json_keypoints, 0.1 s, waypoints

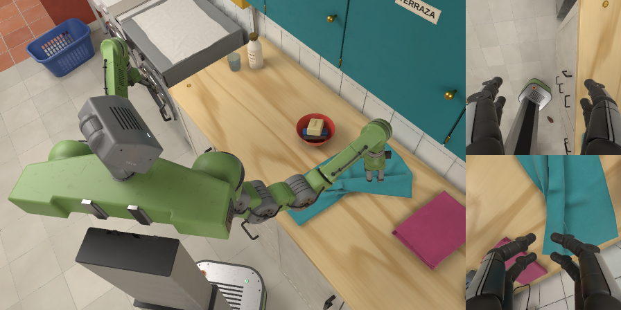R 402 -641 186, 2 -13 -99, 99 12 1, 22, tips 18 -19 147, 18 19 146, -18 19 146, -18 -20 146. L 605 314 314, 0 0 -100, 60 -80 0, 126, tips 18 74 147, 18 -74 147, -18 -74 147, -18 74 147. Camera -333 -422 1395, 52 21 -83, 18 -97 -14
{"right": {"points": [399.8, -626.0, 305.1, 381.3, -643.8, 186.0, 423.5, -638.8, 186.3], "thumb": [18.2, -19.0, 146.6], "index": [18.4, 19.5, 146.3], "middle": [-18.4, 19.5, 146.3], "ring": [-18.4, -19.5, 146.3]}, "left": {"points": [605.3, 313.9, 434.2, 649.3, 255.3, 314.3, 561.3, 372.0, 314.1], "thumb": [18.4, 74.0, 146.6], "index": [18.4, -74.1, 146.5], "middle": [-18.4, -74.1, 146.5], "ring": [-18.4, 74.1, 146.5]}}

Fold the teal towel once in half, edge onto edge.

{"right": {"points": [412.8, -687.8, 313.4, 392.0, -712.9, 196.0, 434.8, -714.0, 196.4], "thumb": [18.2, -19.1, 146.7], "index": [18.4, 19.8, 146.4], "middle": [-18.4, 19.7, 146.4], "ring": [-18.4, -19.8, 146.4]}, "left": {"points": [605.3, 313.9, 434.2, 649.2, 255.3, 314.3, 561.2, 371.9, 314.1]}}
